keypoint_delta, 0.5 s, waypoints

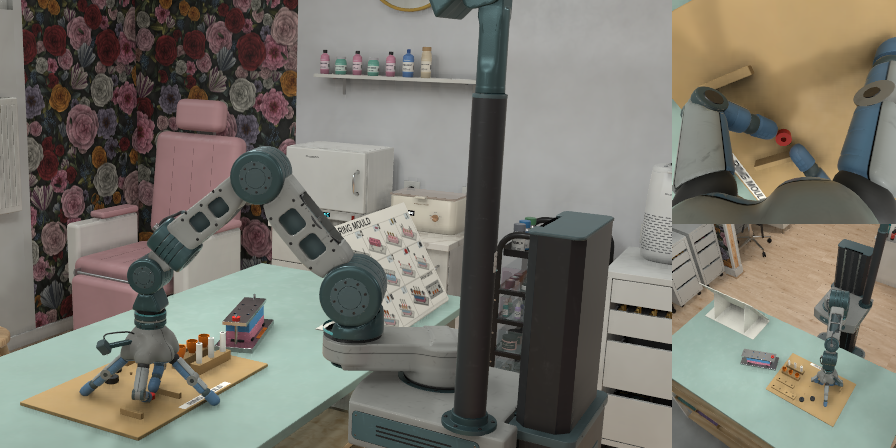R -341 675 1534, -2 100 0, 6 0 100, 27, tips 0 -23 127, 126 0 136, 0 23 127, -125 0 137. Base. Camera 1522, 1 20 98, 100 -3 0

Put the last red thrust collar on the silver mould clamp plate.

R498503500506499518504499481t500510500i497500503m500491500r501500501 B500500500
